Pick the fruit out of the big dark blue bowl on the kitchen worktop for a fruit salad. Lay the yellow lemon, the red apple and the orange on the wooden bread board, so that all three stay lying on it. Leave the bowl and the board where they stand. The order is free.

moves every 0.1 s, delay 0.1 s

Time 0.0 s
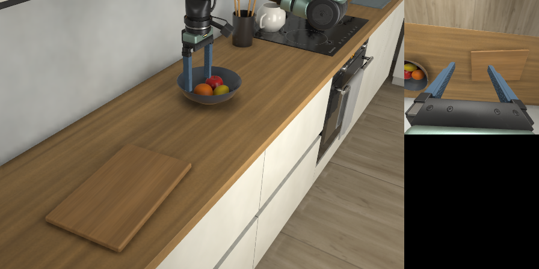C534 R498637510499600500445499417080e519587581

hold
R500502506501502500500e503496505
R501506515502505499500e507490511
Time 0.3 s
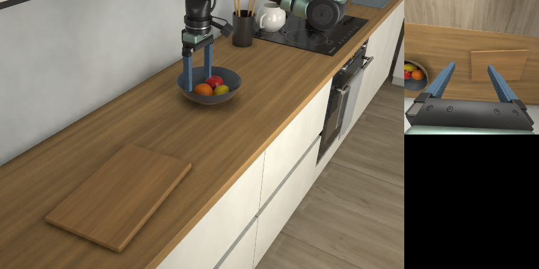C534 R498637511499600500444500417080e520586582

R502511528504508498500e511491519
R503515540505511498500
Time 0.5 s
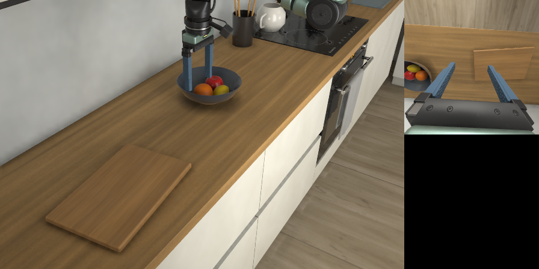C534 R498641519501600504437504422080e522584586

R504518547506514499500
R504519551508515499500
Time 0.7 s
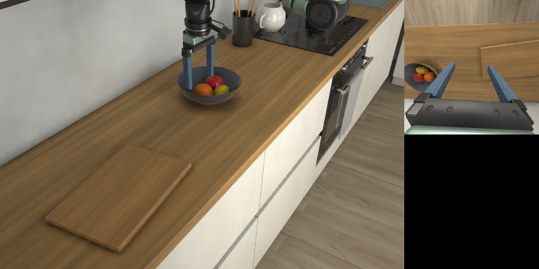C534 R499645530502600508429508430080e526585592

R504520552508515499500
R503520551508515499500
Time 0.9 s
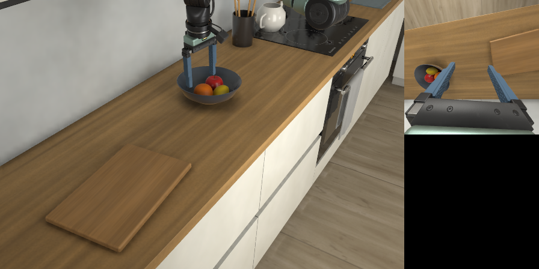C534 R500648538504599513423511437080e530585598

R503519551508515499500
R503518552508515500500
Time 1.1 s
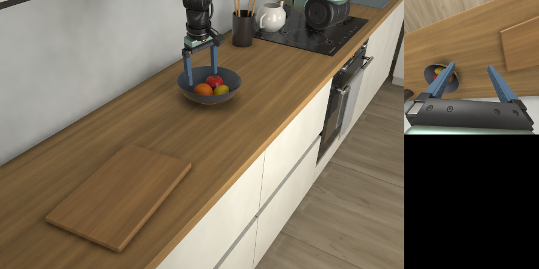C534 R501653550507598518417515447080e535586603

R504519552509515501500
R504519551509514501500
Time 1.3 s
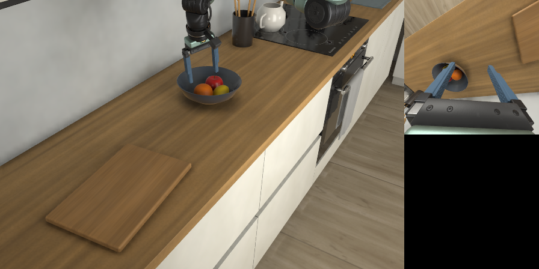C534 R501657561508597523411518458080e539586608

R503518550509514501500
R503518550509515502500
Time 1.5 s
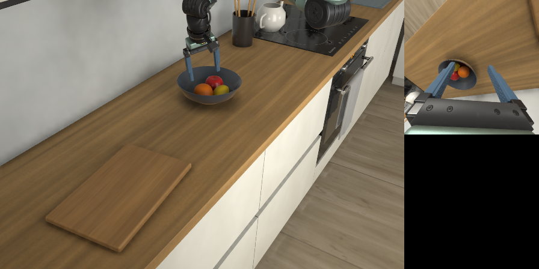C534 R502661573511595529407520469080e544587611

R503519550509514502500
R504519550509514502500
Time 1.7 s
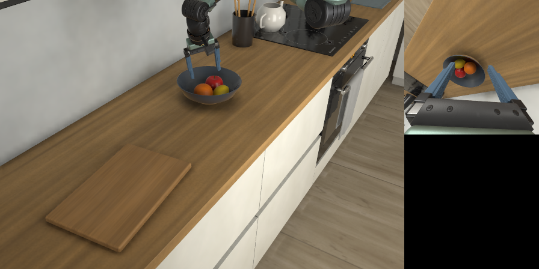C534 R503666587514593535403520484080e547588614

R504518550509514503500
R504518551509514504500
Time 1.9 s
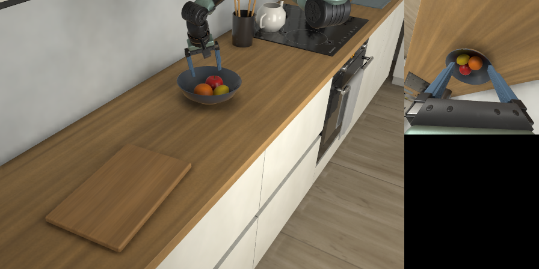C534 R504669595515591538402519493080e551589616

R504519550509513504500
R504521548509512504500e512512508
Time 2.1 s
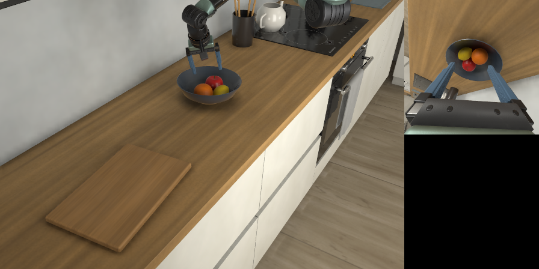C534 R505674606517589543401516505080e554590618

R505525544508509503500
R506529537506507502500
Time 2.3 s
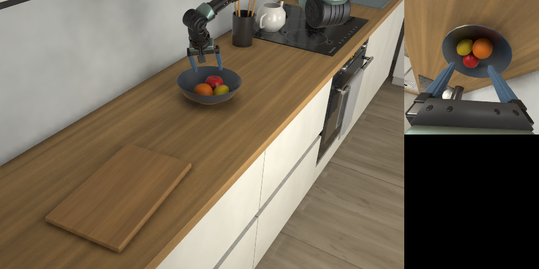C534 R507681619519586547402513515080e556593620

R505526527504504502500e506518504
R504519517e508517505
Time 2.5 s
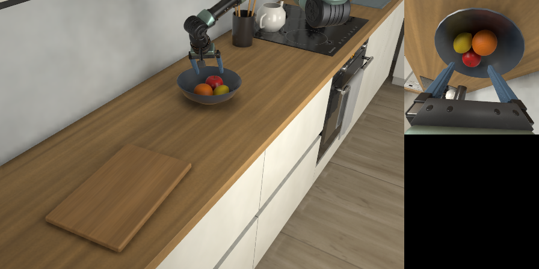C534 R508685623519585549402512517080e557597620

R503511509e505510503
R501503503500500500500e500502502
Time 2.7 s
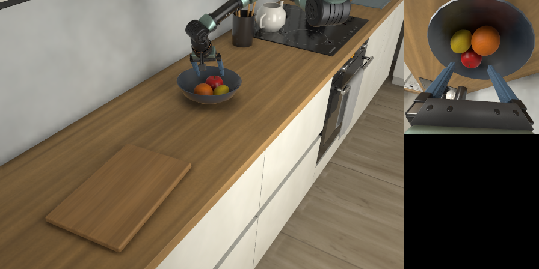C534 R508688625519585549402512517080e558600621

hold
hold
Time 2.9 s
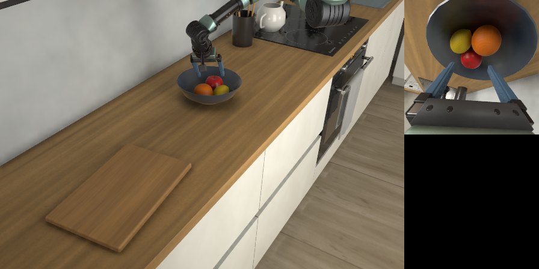C534 R508688625519585549402512518080e558600621

R500501500
R502506504
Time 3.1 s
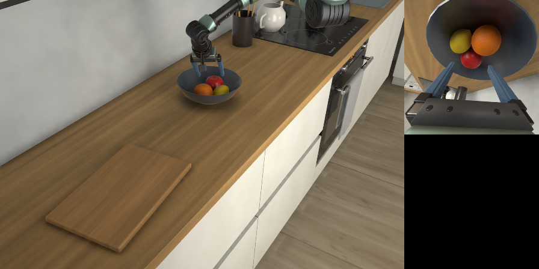C534 R508688625519585549402512517080e558600621

R503512508
R504518512
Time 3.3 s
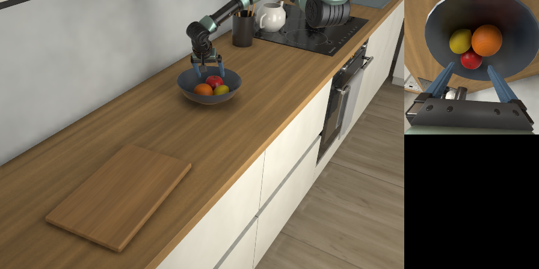C534 R509691627519585549402512518080e559601621

R505522514
R505522513
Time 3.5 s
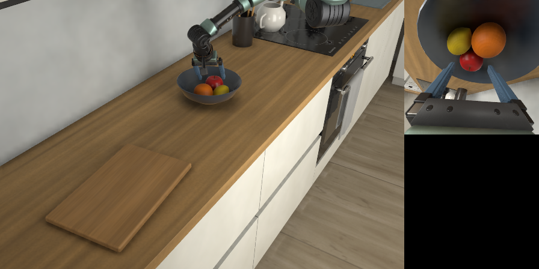C534 R510695630519585549402512518080e560603621

R505519512
R504518510
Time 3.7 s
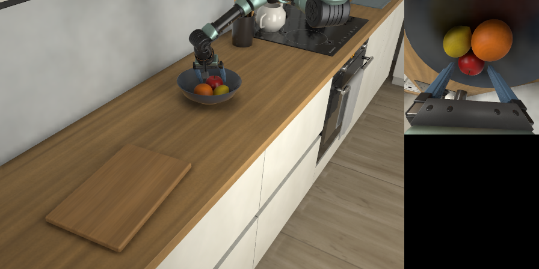C534 R511700633519585549402512518080e560606622

R503516510
R503514508
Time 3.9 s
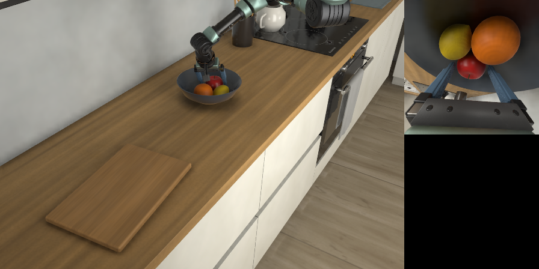C534 R512704635519585549402512518080e561608621

R503510506
R502505503
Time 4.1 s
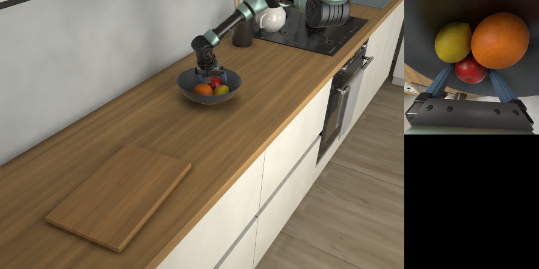C534 R513706636519585549402512517080e561609621

hold
hold
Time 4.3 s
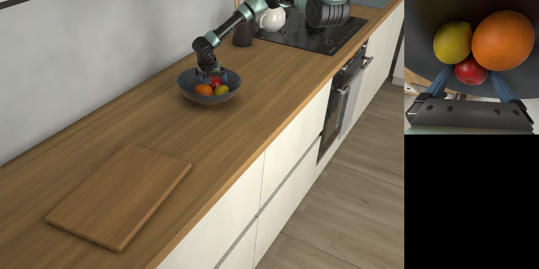C534 R513706637519585549402512517080e561609621

R500500500500500500495
hold
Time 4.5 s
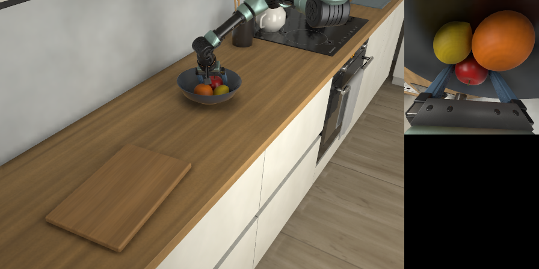C534 R513706637519585549402512517076e561609622

R500500500500500500495
hold
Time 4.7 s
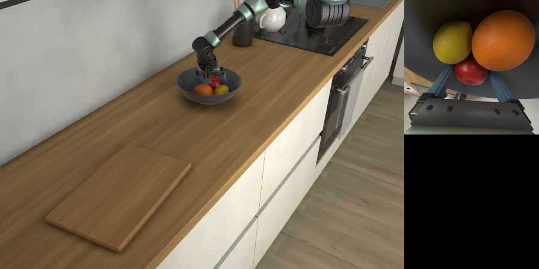C534 R513706637519585549402512517071e561609621

R500500499500500500495
hold
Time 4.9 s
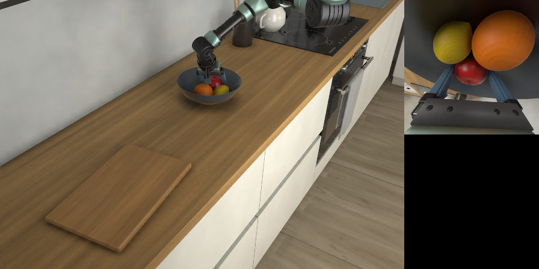C534 R513706637519585549402512517071e561609621

R500499500500500500495
R500492500
R499482500
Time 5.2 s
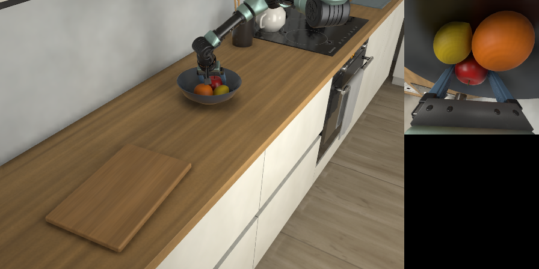C534 R513705637519585549402512517071e561608622

R499471498
R498462496
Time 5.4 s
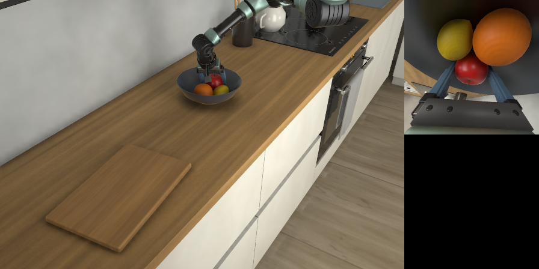C534 R513701636519585549402512517071e562604622

R497462492
R495466489e501483500
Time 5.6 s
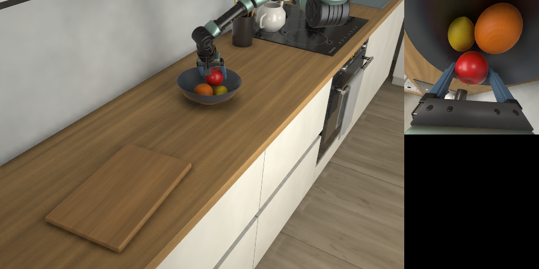C534 R512692635519585549402511517071e563599623

R495476490e501490500
R497485494
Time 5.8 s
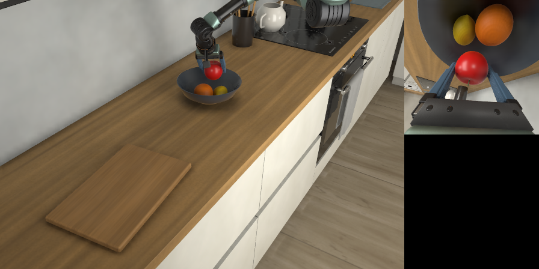C534 R511685632519585549402512517071e563596623

R498493497
hold
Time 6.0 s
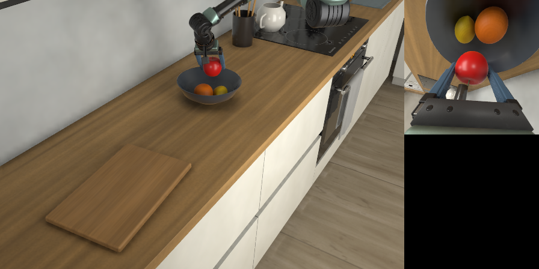C534 R510683632519585549402512517071e563596623

hold
hold
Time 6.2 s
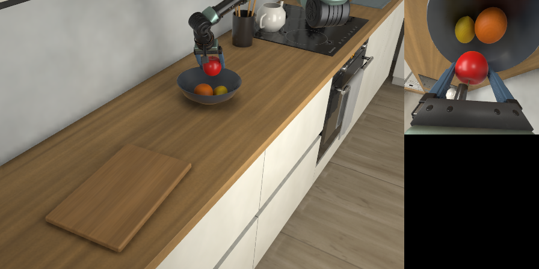C534 R510683631519585549402512517071e562596622

R496500491498497500500
R492501479497494499500
R486501466496490499500
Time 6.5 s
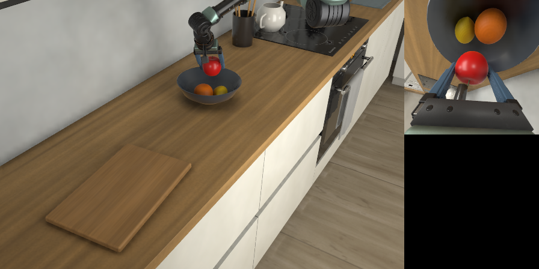C534 R509683629518586548402512514071e561596622

R482501456494486499500
R480502451493484499500
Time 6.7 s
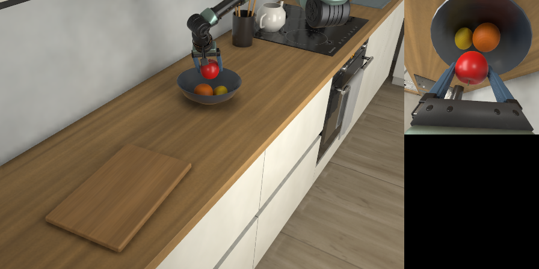C534 R504684618513588546401514502071e557596620

R480502450494484499500
R479502449494484500500
